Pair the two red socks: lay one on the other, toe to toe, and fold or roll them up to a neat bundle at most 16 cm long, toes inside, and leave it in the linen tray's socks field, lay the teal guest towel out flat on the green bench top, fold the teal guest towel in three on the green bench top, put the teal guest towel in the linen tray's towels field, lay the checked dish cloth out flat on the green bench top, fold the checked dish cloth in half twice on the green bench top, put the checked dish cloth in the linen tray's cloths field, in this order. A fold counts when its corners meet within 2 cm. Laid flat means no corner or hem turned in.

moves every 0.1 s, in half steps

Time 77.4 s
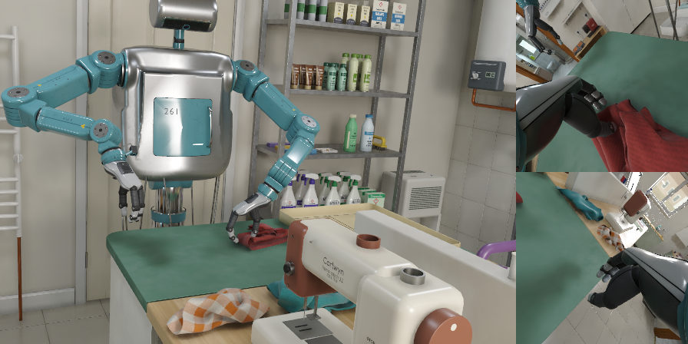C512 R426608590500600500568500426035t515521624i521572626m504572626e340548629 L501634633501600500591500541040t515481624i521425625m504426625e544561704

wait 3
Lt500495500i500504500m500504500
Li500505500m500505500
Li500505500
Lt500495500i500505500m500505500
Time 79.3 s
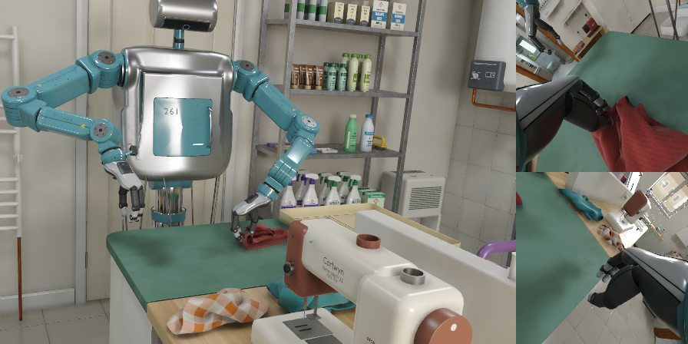C512 R426608590500600500568500426035t515522624i521572626m504572626e340548629 L501634633501600500591499541008t514469625i522447626m504445626e544562704

Li500506498m500507499
Lt501494499i499503499m500503499
Lt502481494i498510496m500505496
Lt504469488i497517492m501509494
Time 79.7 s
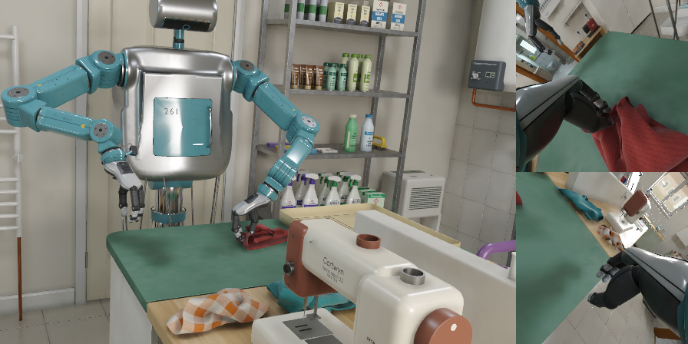C512 R426608590500600500568500426035t515522624i521572626m504572626e340548629 L501634633501600500591500541004t514469625i521451625m504449626e544562704

L501498503499500502500t505465485i497521490m501511494
L503488504498500504500
L504480504497500505500m501511494
L503474504496500507500t505465485i497520489m501512494
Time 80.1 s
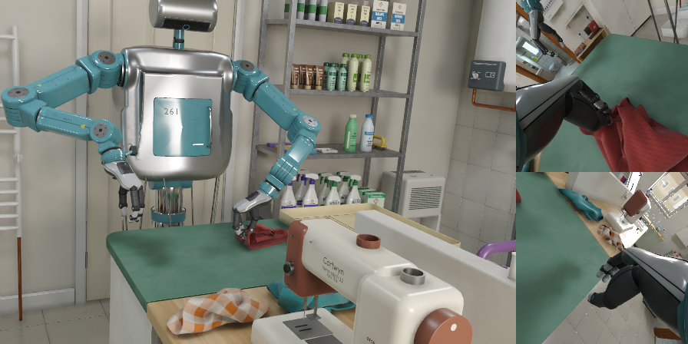C512 R426608590500600500568500426035t515522624i521572626m504572626e340548629 L501631634498600499591502541000t514467624i521453624m505450625e546561706

L506474505497498510500
L509476509496494512500
L513476511494492513500i497522488
L516474513491492513500
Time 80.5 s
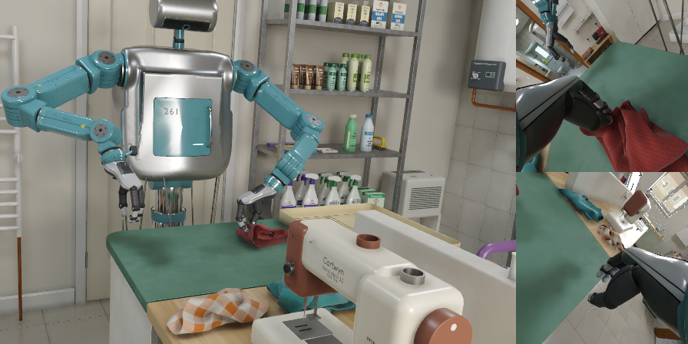C512 R426608590500600500568500426035t515521624i521572626m504572626e340548629 L503626635491599495589511544000t514466625i521452625m504450626e549560711

L517476515494492513500
L518478513494492513500
L520482514494492513500
L522482518493490514500
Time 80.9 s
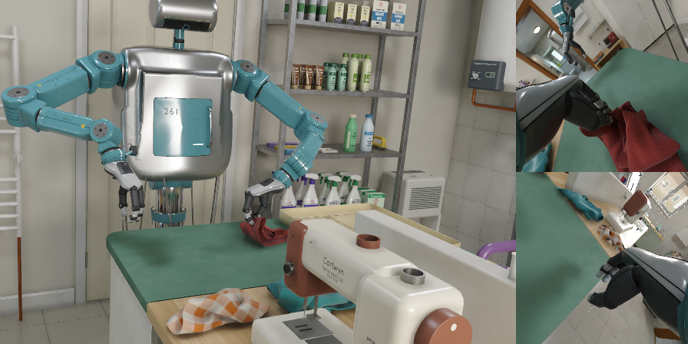C512 R426608590500600500568500426035t515522624i521572626m504572626e340548629 L506621638482598489585521548000t514466624i521452625m504450626e552560719

L524486519491490513500
L526488520491490513500
L528490521491490513500
L529494519491488513500
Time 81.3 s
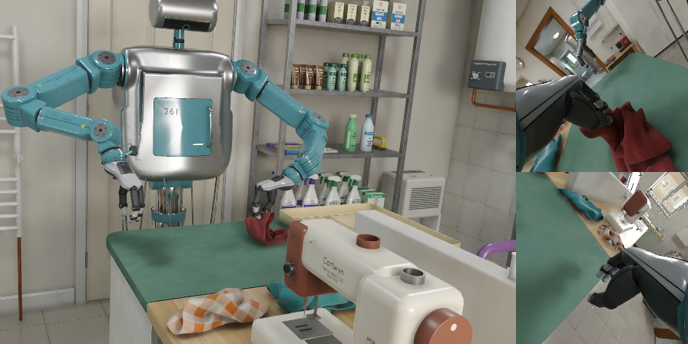C512 R426608590500600500568500426035t515522624i521572626m504572626e340548629 L512618642473595481578533553000t514466624i521452625m504450626e554560728

L522498513493492510500
L510500507
hold
hold
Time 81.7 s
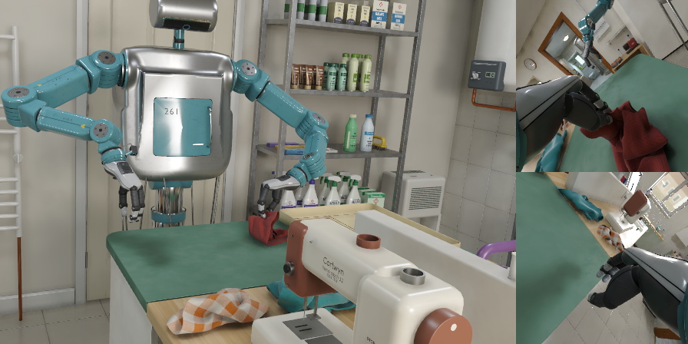C512 R426608590500600500568500426035t515522624i521572626m504572626e340548629 L514617644470593477575538554000t514466624i521452625m504450626e555561732

hold
hold
hold
L498500499
hold
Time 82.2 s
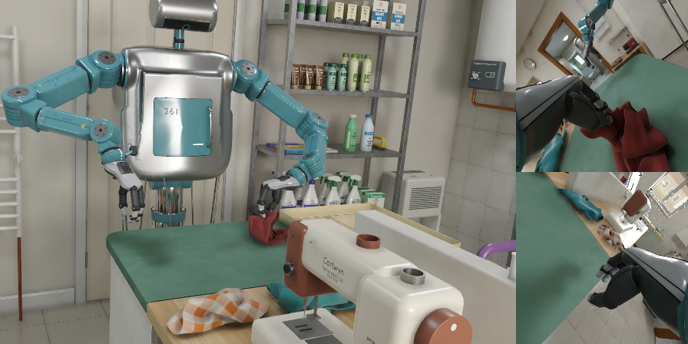C512 R426608590500600500568500426035t515522624i521572626m504572626e340548629 L514617644470593478575538554000t514466624i521452625m504450626e555561732

hold
hold
L510500512498498504500
L520502523496496507500
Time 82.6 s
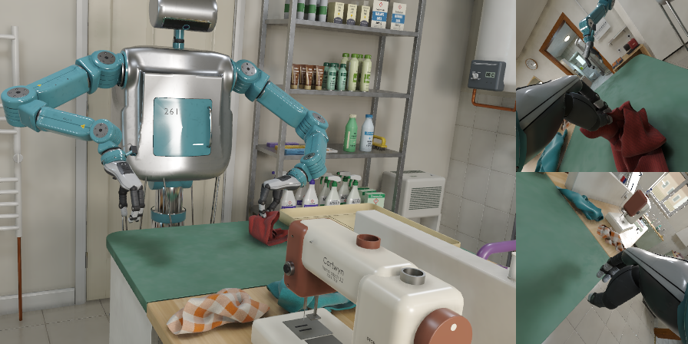C512 R426608589500600500568500426035t515522624i521572626m504572626e340548629 L515617645469592477574539555000t514466624i521452625m504450626e555561733

L526504529495496506500e504494531
L524504528495496506500
L521506524496496509500
L521508521496496509500
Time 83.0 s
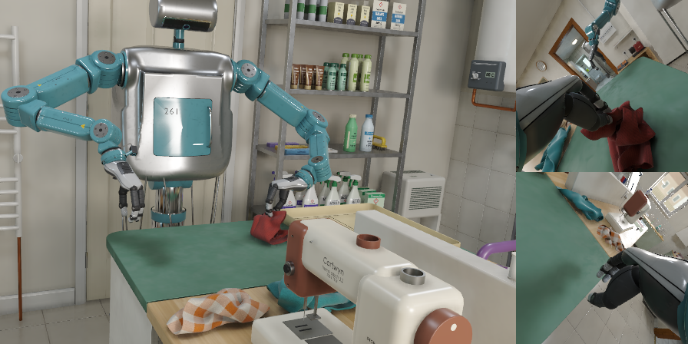C512 R426608590500600500568500426035t515521624i521572626m504572626e340548629 L520618650464589472570546555000t514466624i521452625m504450626e555561740

L521508520495498506500
L519510521496498504500
L518512518496498504500
L516514517496498504500
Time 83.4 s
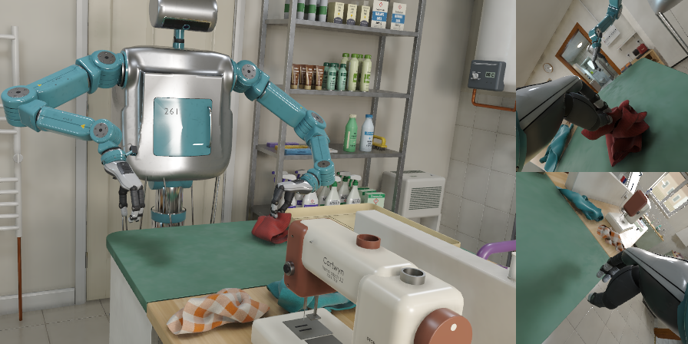C512 R426608590500600500568500426035t515521624i521572626m504572626e340548629 L524620654461587468567550555000t514466624i521452625m504450626e554562744

L515514514497498505500
L512516513497500505500
L511518510496500504500
L509520509
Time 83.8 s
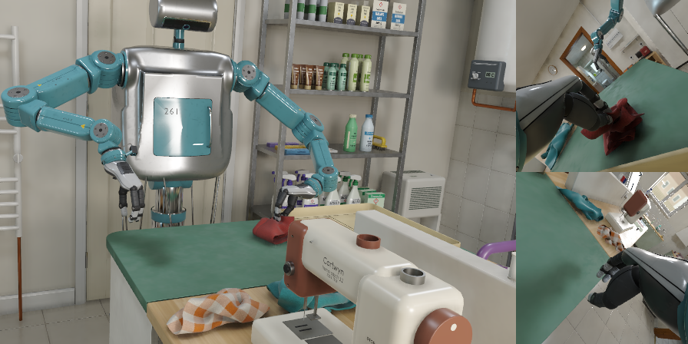C512 R426608590500600500568500426035t515522624i521572626m504572626e340548629 L527624657458584466565554554000t514466624i521452625m504450626e552564745

L511520510498500504500
L510518507498500504500
hold
L502504501
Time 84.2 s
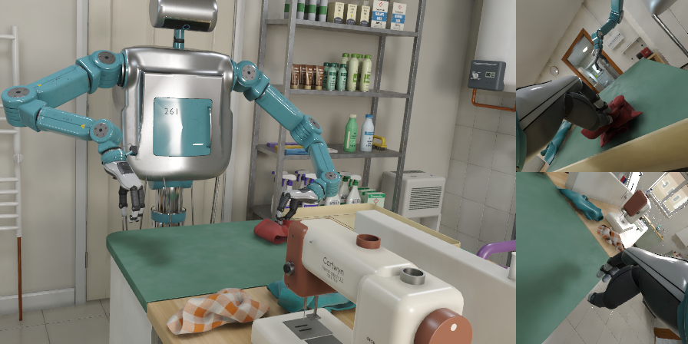C512 R426608590500600500568500426035t515522624i521572626m504572626e340548629 L528627658457583465564556553000t514466624i521452625m504450626e551567744

hold
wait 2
Lt505468486i497520489m501511493
Lt503482493i499507496m500501497
Lt502501499i500488501m498489499
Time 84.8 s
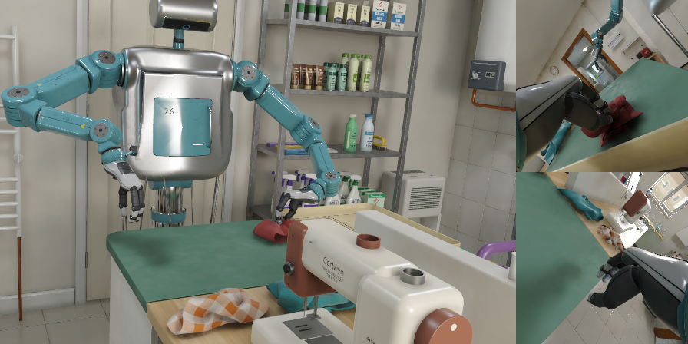C512 R426608590500600500568500426035t515521624i521572626m504572626e340548629 L528627658457583465564555553001t514465624i521451625m507448625e551567744

Lt501510500i500482501m497483500
Lt501513501i499480500m498485500
Lt500511501i500485499m499489500
Lt500504500i500494500m499496500
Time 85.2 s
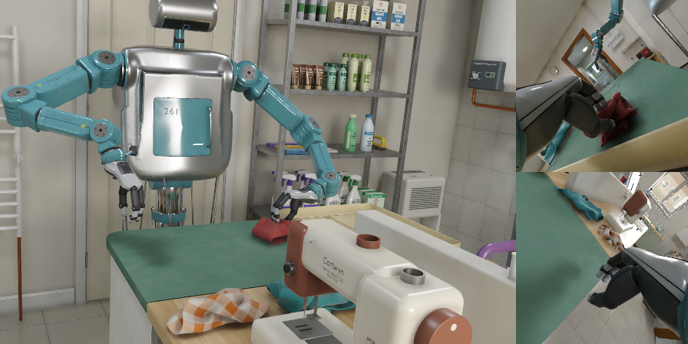C512 R426608590500600500568500426035t515521624i521572626m504572626e340548629 L528627658457583465564555553030t515476625i521430625m504431625e551567744

Lm500499500
hold
Li500501500
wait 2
L502498501
L505492503501500498500
L508486506502500496500
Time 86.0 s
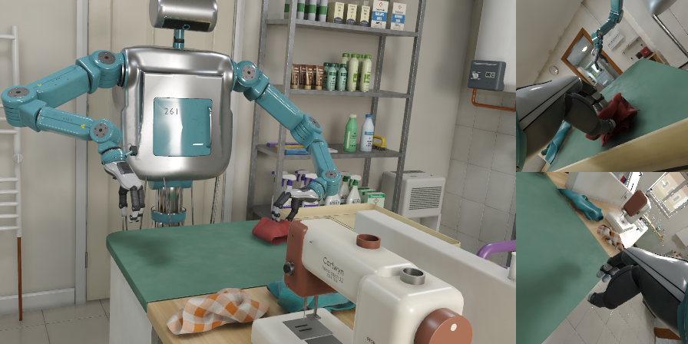C512 R426608590500600500568500426035t515521624i521572626m504572626e340548629 L529626658458584466565555553030t515476624i521431625m504431625e551566745

L510484507503500495500
L510486507504500496500
L511486505504500497500
L508488506502500496500
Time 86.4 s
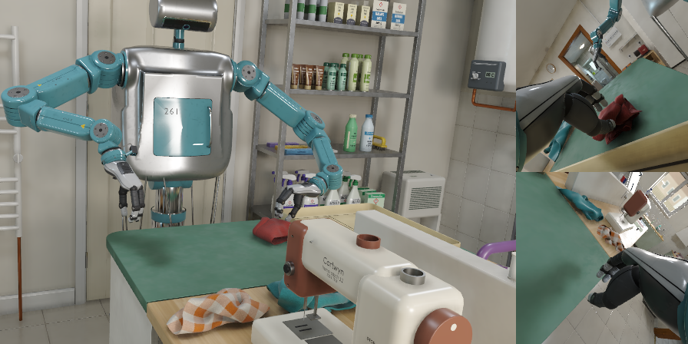C512 R426608590500600500568500426035t515522624i521572626m504572626e340548629 L531623660460586468566551555030t515476624i521431625m504431625e553563747

L504492504
hold
hold
hold
L499492497506490496500t500506500i500494500m500494500e510480512
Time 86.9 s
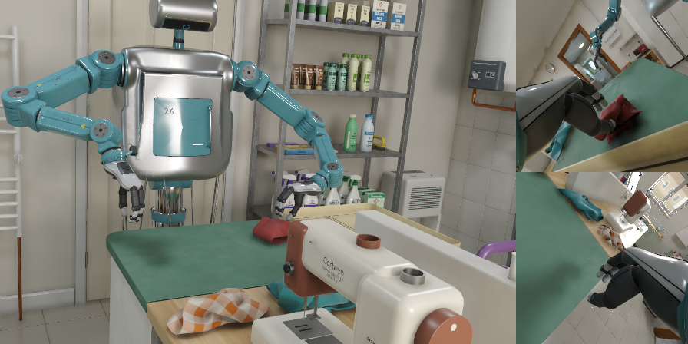C512 R426608590500600500568500426035t515521624i521572626m504572626e340548629 L532622660462587468566550556030t515476624i521431625m504431625e554561748

L497486496511478492500t500511500i500488500m500488500
L496480498512474490500t500516500i500484500m500484500
L496482498513474493500t500518500i500482500m500482500
L497480496513474493500t500519500i500482500m500482500
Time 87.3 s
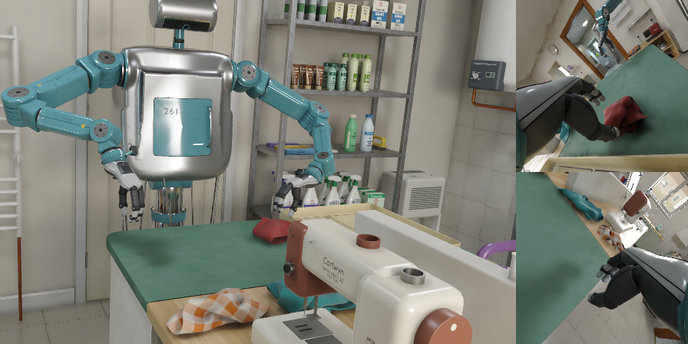C512 R426608590500600500568500426035t515521624i521572626m504572626e340548629 L532618660473592470557540572067t515494624i521411626m504412625e557554753

L496482496511474492500t500518500i500483500m500482500
L496486496511474492500t500515499i500489499m500485500
L496488496511474492500t500509499i500492499
L496492496511478492500
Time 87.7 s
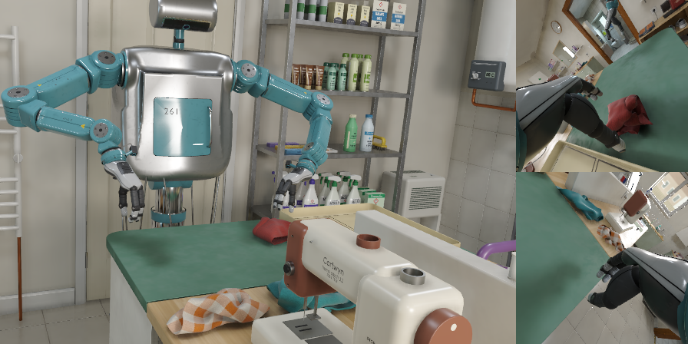C512 R426608590500600500568500426035t515522624i521572626m504572626e340548629 L531616659485595474544530584096t515511623i521396625m504395626e561546754

L496494498507482495500i500497499
L496496498506482496500t500501500
L494498499508480497500
L495498497509474500500
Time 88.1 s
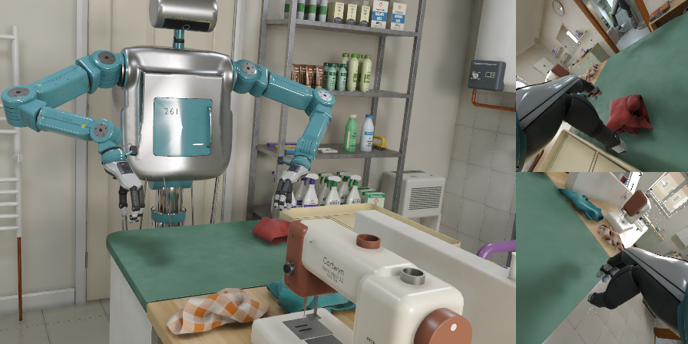C512 R426608590500600500568500426035t515521624i521572626m504572626e340548629 L530615659491597478533524591096t515512623i521394624m504394625e562542753

L497500496508470502500
L498500495506468501500
L498500495507466499500
L496500494508466502500
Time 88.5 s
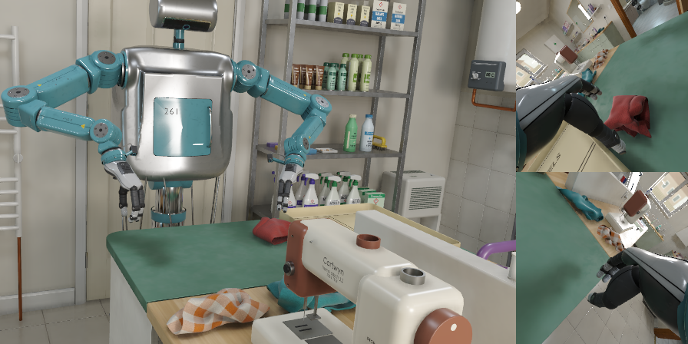C512 R426608590500600500568500426035t515521624i521572626m504572626e340548629 L530615658495598482510519598096t515512623i521394624m504394625e559548755

L496500496508466502500
L494500495508468502500
L494500495507468499500
L495500493507468499500
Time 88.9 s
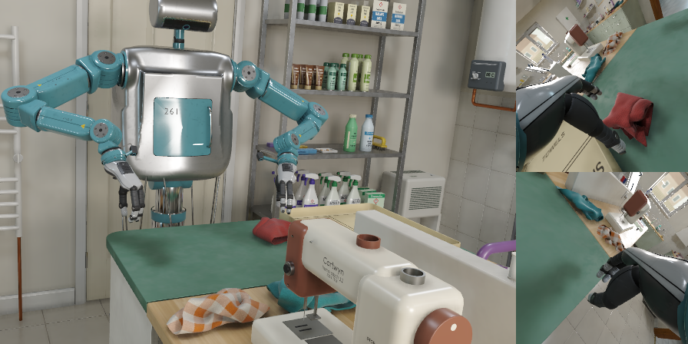C512 R426608590500600500568500426035t515522624i521572626m504572626e340548629 L529615657499599487485513598096t515512623i521394624m504394625e557555753

L495500493508468502500
L495500493508468502500
L492500494509468500500e486534470
L492500494509468500500
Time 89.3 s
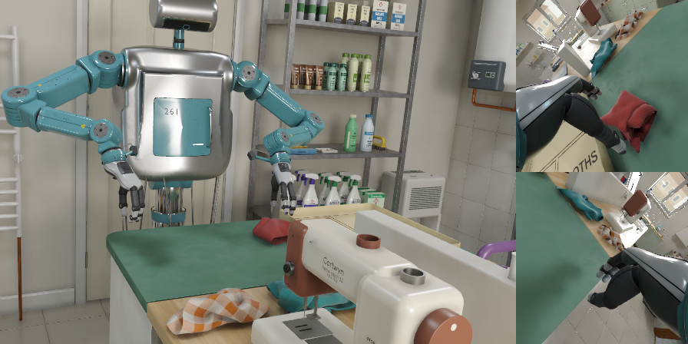C512 R426608590500600500568500426035t515521624i521572626m504572626e340548629 L527615656500600492462507592096t515512623i521394624m504394625e553563748

L490502493509468500500
L491504491508468502500
L493502492506468501500
L493502492509468500500
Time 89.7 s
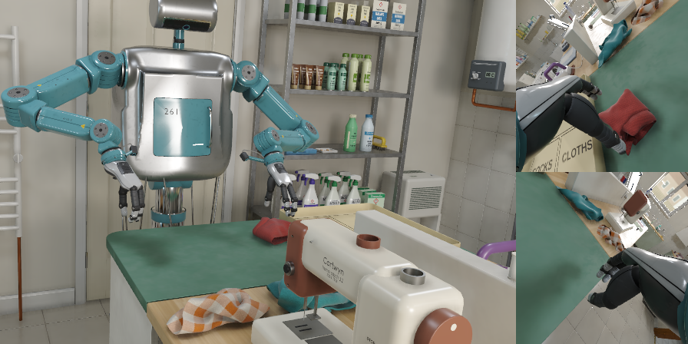C512 R426608590500600500568500426035t515522624i521572626m504572626e340548629 L526616655500600498441502581096t515512623i521394624m504394625e548571741

L494502495507476499500
hold
L500502500500498500500
hold
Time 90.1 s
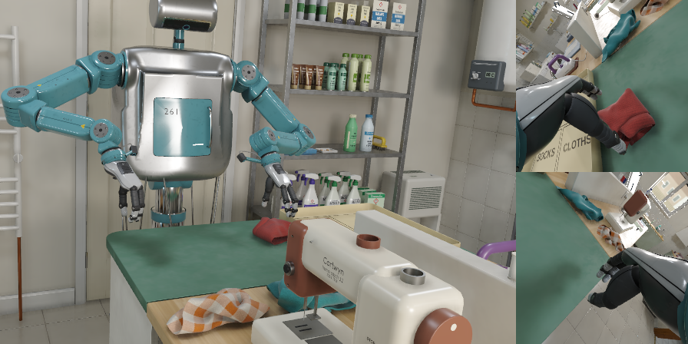C512 R426608590500600500568500426035t515521624i521572626m504572626e340548629 L525616654500600500435500576096t515512623i521394624m504394625e545574737

L500500500
hold
L500500500500504500500t500495501i500508501m500503499
L505500503496516498500t500490502i500513502m500508500
L508500506490528497500t500487501i500515501m500512500
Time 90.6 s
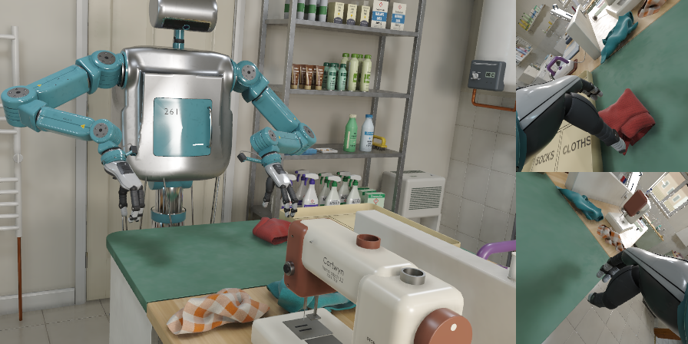C512 R426608589500600500568500426035t515521624i521572626m504572626e340548629 L525616654501600499439501579094t515509624i521402625m504397625e546573738

L507500508487532498500t500488500i500513500m500513500
L505500507489534499500t500492500i500511500m500512500
L505500507489534499500i500511500m500512500
L505500507489534499500t500498498i500512500m500512500
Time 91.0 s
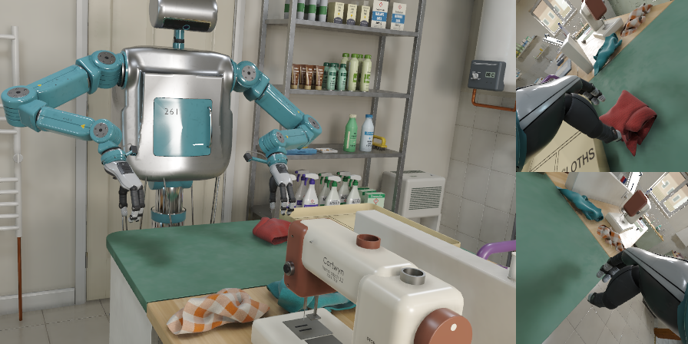C512 R426608590500600500568500426035t515521624i521572626m504572626e340548629 L527616655501600491460509591066t515496625i521417626m504413625e551566747

L507498508488534496500t500493499i500512500m500512500
L507500508488532496500t500490500i500505500m500512500
L508500506489532499500t500488500i500505500m500505500
L511500505489534499500t500488500m500505500
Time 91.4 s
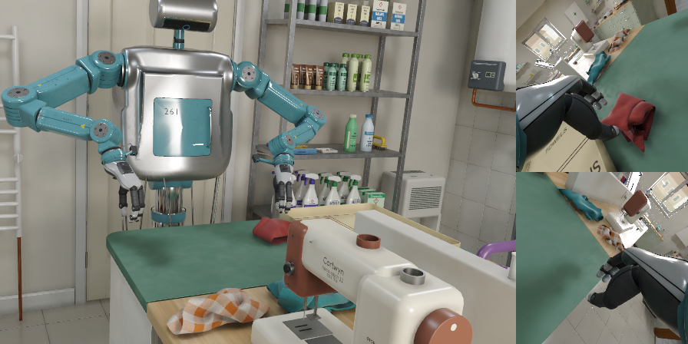C512 R426608590500600500568500426035t515521624i521572626m504572626e340548629 L528616657499598483484517597045t515487625i521427626m504426625e555557754

L511500505489534499500t500494500i500501500m500501500
L511500505489534499500t500494499i500507499m500505499
L511500505489534499500t500499500i500501500m500502500
L508500506489534499500t500496500i500503500
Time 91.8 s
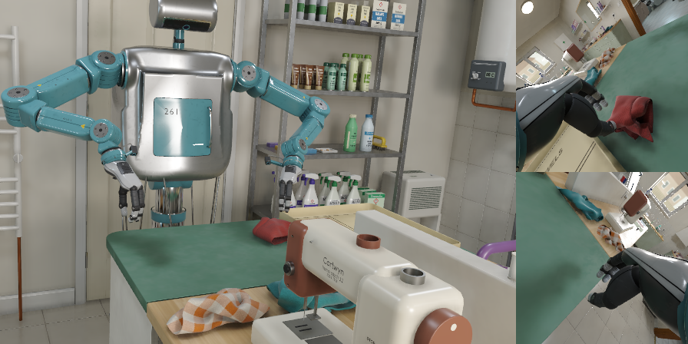C512 R426608590500600500568500426035t515522624i521572626m504572626e340548629 L530616658495597476509525596033t515479624i521432625m504430625e559549756

L506500505489534499500t501486497i499507498m500504499
L506500505489532499500t500498500i500498500m500499500
L509502504488524501500m500499500
L510504503487516503500
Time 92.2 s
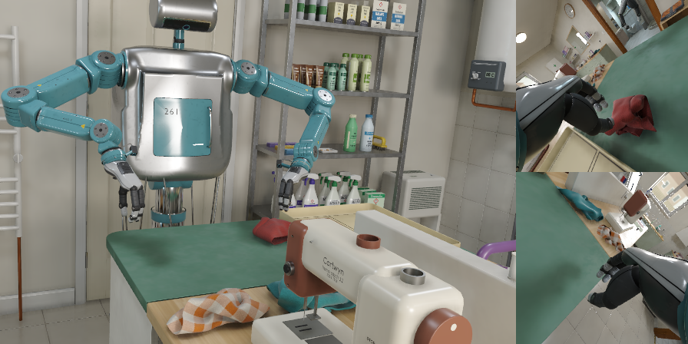C512 R426608590500600500568500426035t515522624i521572626m504572626e340548629 L532616658489594469530533589028t515474624i521432625m504430625e562540753

L512506504488514505500
L511508505487516507500
L512512508485520508500
L509516509485522508500
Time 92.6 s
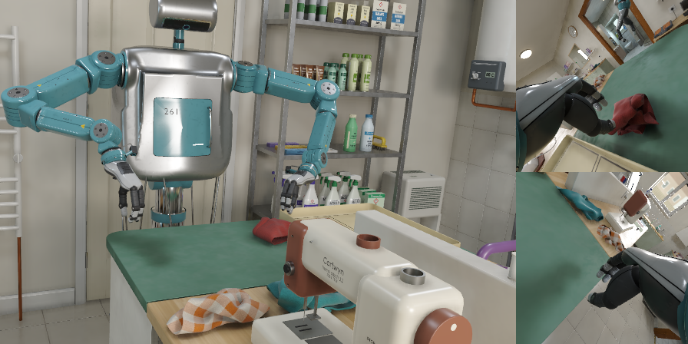C512 R426608589500600500568500426035t515522624i521572626m504572626e340548629 L534617659481590461539544581032t515476624i521430625m504430625e565533745

L511516505485522508500e498518477
L512518504485522508500
L511518505486518506500
L504510504491510504500
